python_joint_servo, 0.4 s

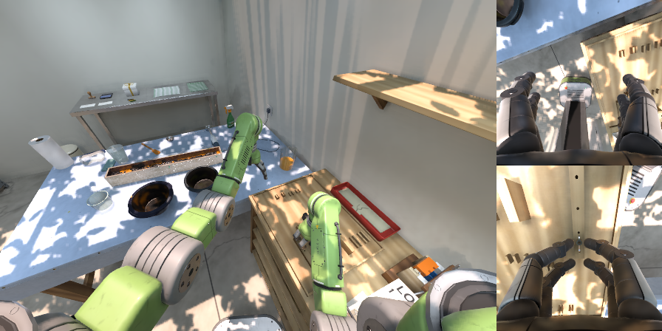R joints 11 -30 57 89 113 156 -7, 391 -258 84, -1 0 -100, -34 94 0, 13, tips 19 -15 147, 18 15 147, -18 14 147, -18 -14 147. L joints -23 67 -12 63 109 160 -138, 635 -38 236, 0 0 -100, 0 -100 0, 126, tips 18 74 147, 18 -74 147, -18 -74 147, -18 74 147. Torso joints 781. Base. Camera 117 -6 783, 73 -4 -68, -6 -100 0
right.servo_j([0.188, -0.523, 0.991, 1.545, 1.973, 2.717, -0.128])
right.gripper.move(0.013)
right.move_thumb(0.019, -0.015, 0.147)
right.move_index(0.018, 0.015, 0.147)
right.move_middle(-0.018, 0.014, 0.147)
right.move_ring(-0.018, -0.014, 0.147)
left.servo_j([-0.402, 1.163, -0.211, 1.091, 1.907, 2.794, -2.403])
left.gripper.move(0.126)
left.move_thumb(0.018, 0.074, 0.147)
left.move_index(0.018, -0.074, 0.147)
left.move_middle(-0.018, -0.074, 0.147)
left.move_ring(-0.018, 0.074, 0.147)
torso.move(0.781)
base.move(0.000, 0.000, 0.000)

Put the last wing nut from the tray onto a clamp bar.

right.servo_j([0.188, -0.526, 0.980, 1.536, 2.031, 2.649, -0.071])
right.move_middle(-0.018, 0.015, 0.147)
right.move_ring(-0.018, -0.015, 0.147)
left.servo_j([-0.402, 1.161, -0.213, 1.091, 1.922, 2.778, -2.388])
torso.move(0.784)
